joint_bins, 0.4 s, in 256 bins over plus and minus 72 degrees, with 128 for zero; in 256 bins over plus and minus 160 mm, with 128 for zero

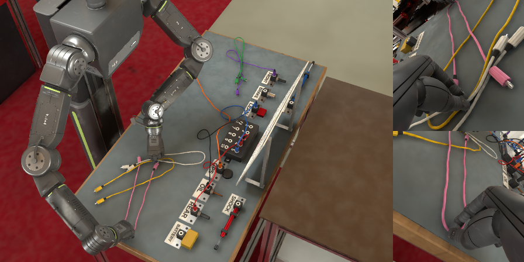R joints 4 56 -17 61 101 -77 -113, 351 -462 11, 0 1 -100, 10 99 1, 0, tips 13 36 103, 15 43 104, 5 38 52, -9 36 47, -18 35 43. L joints 48 8 -111 99 10 -53 60, 277 -137 13, 0 0 -100, -51 86 0, 0, tips 12 -33 106, 14 -42 105, 6 -38 53, -9 -36 47, -18 -35 43. Torso joints 790. Base. Camera 901 -896 1381, -31 55 -78, 89 46 -3

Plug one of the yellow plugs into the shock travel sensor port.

134 129 121 124 131 129 127 0 128 125 130 127 132 129 128 127 130 128 128 129 128 127 129 128 128 128 128 128 128 128 0 128 128 128 128 128 128 128 128 128 128 128 128 128 128 128 129 128 128 128
